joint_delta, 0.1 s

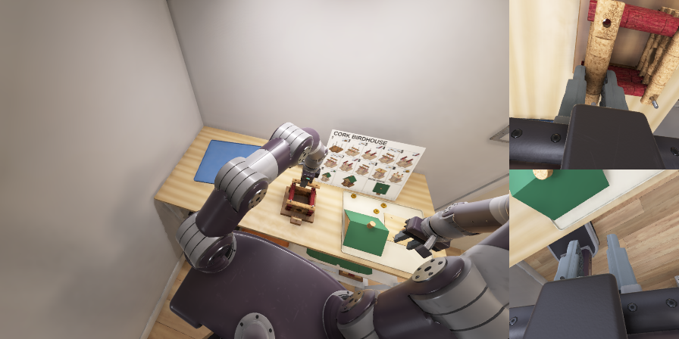R joints 28 28 14 111 0 27 -17, 379 -362 236, 0 0 -100, -20 -98 0, 30. L joints -20 50 26 64 0 40 -60, 517 21 148, 0 1 -100, -99 -16 0, 21. Torso joints 879. Base. Head 26 55. Camera 8 30 895, 52 26 -82, 44 -90 0

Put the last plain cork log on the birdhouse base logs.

R501500500500501500499500 L500501502500502494498497 B500500500
